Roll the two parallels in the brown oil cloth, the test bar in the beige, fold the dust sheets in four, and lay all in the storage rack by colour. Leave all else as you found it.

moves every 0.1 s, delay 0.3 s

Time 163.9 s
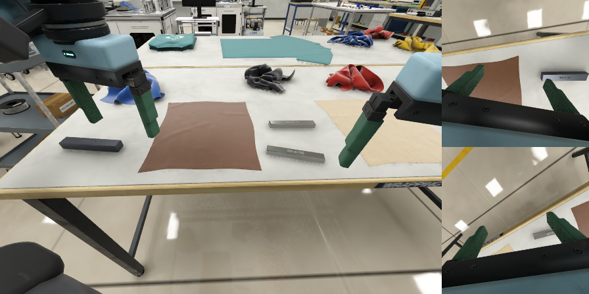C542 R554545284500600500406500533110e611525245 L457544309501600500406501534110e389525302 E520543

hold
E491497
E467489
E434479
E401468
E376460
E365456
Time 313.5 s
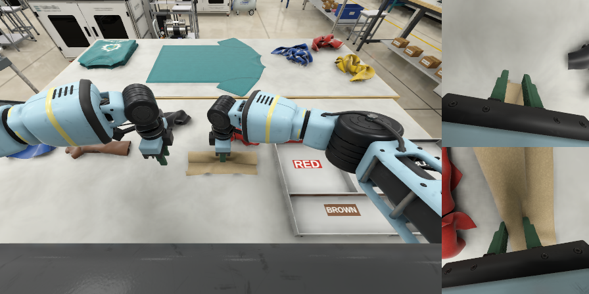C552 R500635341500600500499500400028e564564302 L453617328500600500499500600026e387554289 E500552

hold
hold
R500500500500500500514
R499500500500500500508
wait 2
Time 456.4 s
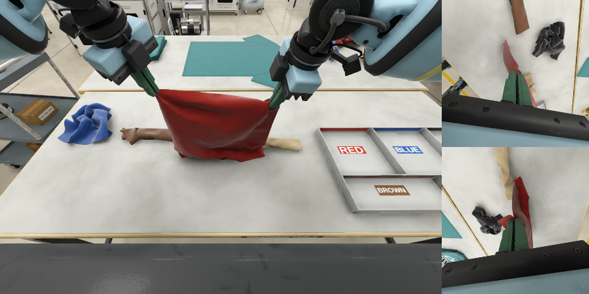C552 R531572333486597522504523403002e607531289 L459563334514597521553475581002e385528287 E500552

R500520472496499500500 L500524472495499500500e491506494
R500520474495498500500 L501522474495499499500
R500521476495498500500 L502521477495499500500
R500521477496498499500 L502519479496500500500
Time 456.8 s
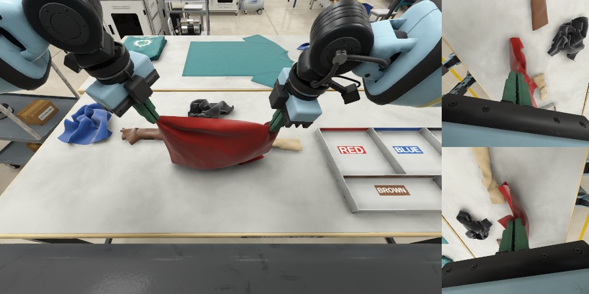C552 R531581321486598517507518402002e611535287 L459573322514598515552479583002e381531284 E500552

R500521477496498499500e503506498 L501519478496500500500
R499521476496499500500 L499519477495499500500
R499520476496499500500 L499520477495499500500
R500520476496498500500 L500520478496500500500
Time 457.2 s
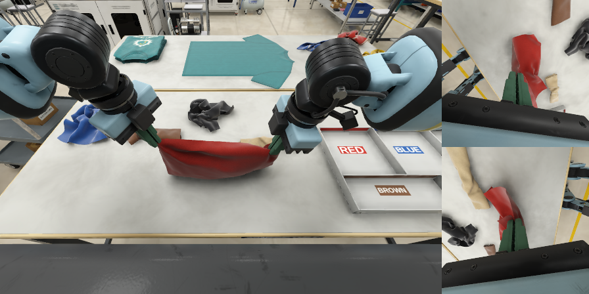C552 R531590311486599510510511401002e612539286 L460582312514599509551485585002e379535283 E500552

R501519478496498500500 L499519478496500500500
R501518479496499500500 L498517479496500500500
R500514482496499500500 L498514483496500500500
R499509488 L499510489
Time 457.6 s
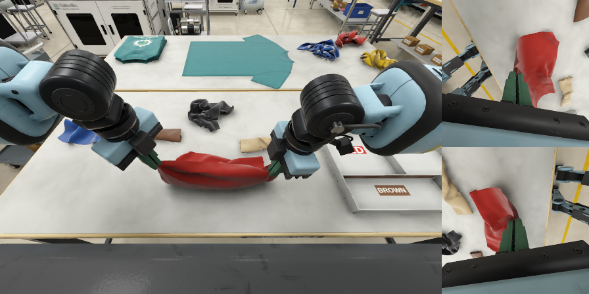C552 R531599301486599504512506401002e614543285 L460590302514599503550490586002e377539281 E500552

R499505494 L500505495
R500501499499500500500 L500501498499500500500
R500500500
hold
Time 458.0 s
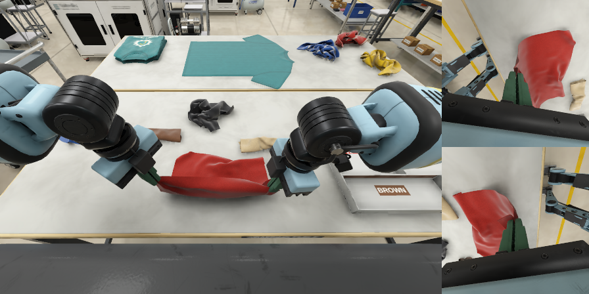C552 R530603295486599501513503401002e614546285 L459595297514599500550493586002e376542280 E500552

hold
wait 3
R500500496498499500500 L500501495498500500500
R500501490495498500500 L501502489495501500500
R500502482492497500500 L501503482492501500500e501499501
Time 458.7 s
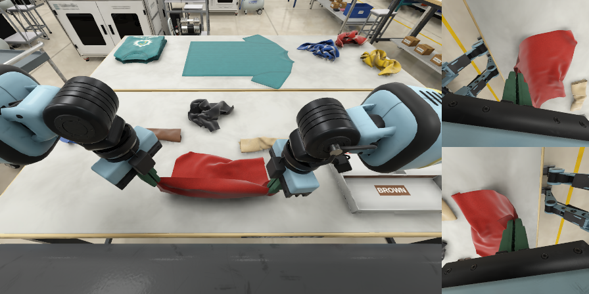C552 R530603295486599500513502401002e614546285 L459595296514599499550494586002e376542280 E500552

R500504476489497500500e500502500 L501503477489502500500
R499504473487497500500e499502501 L500503474488502500500
R499502474488496501500 L500504474488502500500
R500502479490497500500 L500504479490501500500
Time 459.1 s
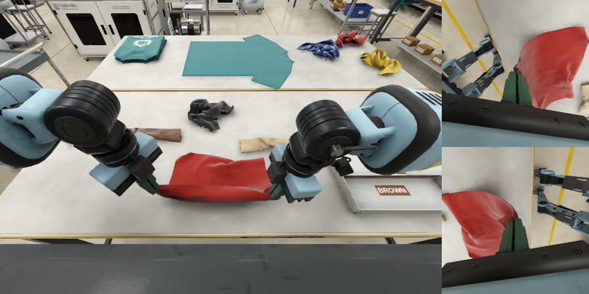C552 R530604288486598488516491402002e614547285 L459596289514598488552503586002e376542280 E500552

R500501486493498500500 L501501485493501500500
R500501493 L500500492496501500500
L500500498
hold
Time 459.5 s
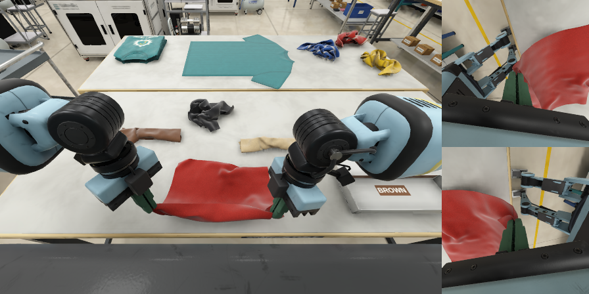C552 R530605279486596474521477405002e614549285 L459597280514595473553515583002e376544280 E500552

R500500500
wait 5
R501499507502501500500 L500500506503500500500
R502498515505502500500 L500501513506500500500
R502499524509503500500 L500502523509500500500
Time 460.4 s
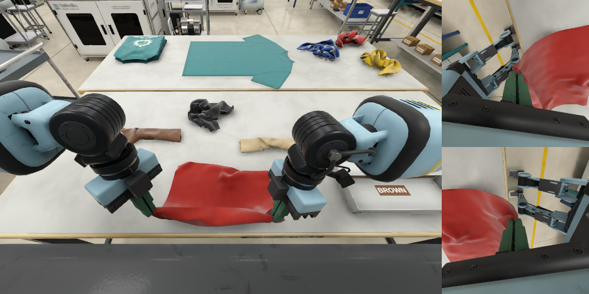C552 R530605278486595473521476405002e614549285 L459597280514595472554516583002e376544281 E500552

R502501530512504499500 L500504531512500500500
R503502532512504499500 L501505535513500500500
R504502531512504499500 L502505534513501500500
R504505530511505499500 L503508533512502501500e504499505
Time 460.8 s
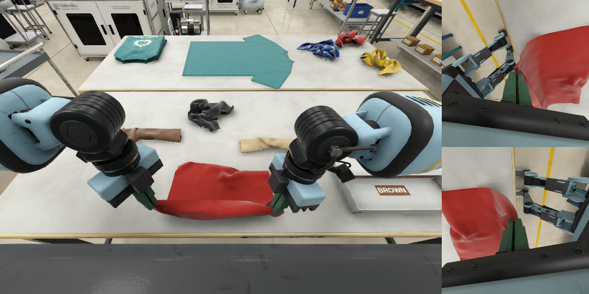C552 R531605286486597483518485403002e615548284 L459598287514597482554508584002e376544281 E500552

R503509530510505499500 L503511532511502501500e506500506
R502512529509504499500 L503514531510502500500
R502513528509504499500e497502502 L503517530510503500500
R501514526509504499500 L503518529510503500500
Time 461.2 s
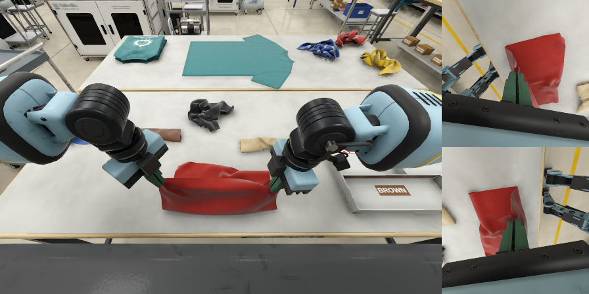C552 R532606300487599500511502401002e615548284 L460601302513599500555493583002e379544283 E500552

R502515524509504499500 L502519527510503500500
R502517522507504499500 L502522525508503501500
R502518521505504499500 L502525523506503502500
R502519519504503499500 L502528520504504502500
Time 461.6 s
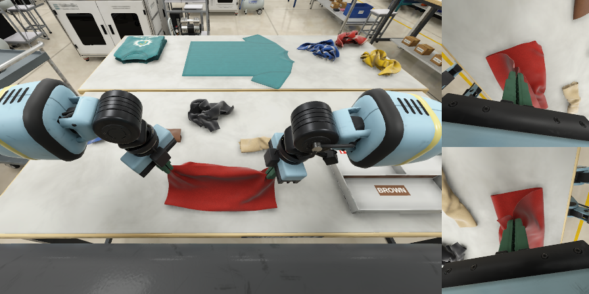C552 R533612310489599512506513401002e613549285 L462607313513598512558483579002e381547285 E500552

R502521516503503499500 L501528518504504502500
R502521512503503499500e495508503 L500526514504503502500
R500520509503502499500 L500523511504502502500e506508504
R499517507 L500520508
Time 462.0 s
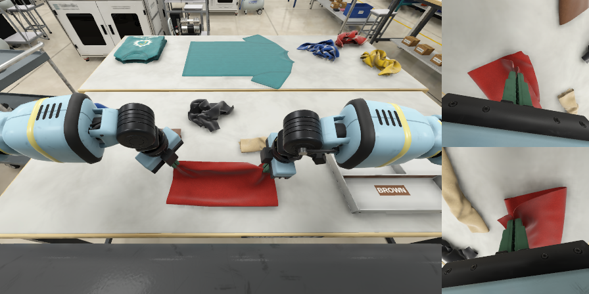C552 R534621320492597521500521402002e611555286 L463620324512597520564477574002e385554288 E500552

R500515505 L500516507
R500512503 L500513503
R500508501 L500508501
R500504501 L500504500
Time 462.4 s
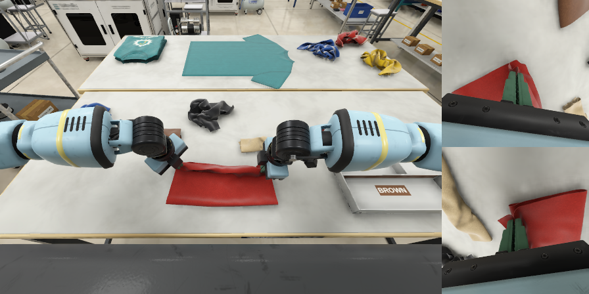C552 R534629324493597524498524403002e609558287 L463629329510597524566475571002e387557289 E500552

L500501500
hold
hold
R500501499500500500514 L500500501500501500514
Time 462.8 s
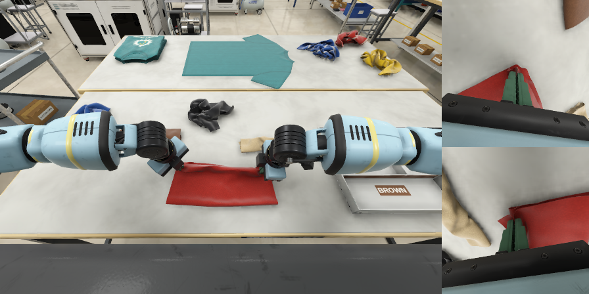C552 R534632325493597524498524403002e608559287 L463632329510597524566475571002e388558289 E500552

R500502499 L501500501500500500512
L501501500500500500500
R499502500500500500508 L500500499500500500505
R499499499499498500500 L499498499498497499500
R499493498498495499500 L499492499497494498500
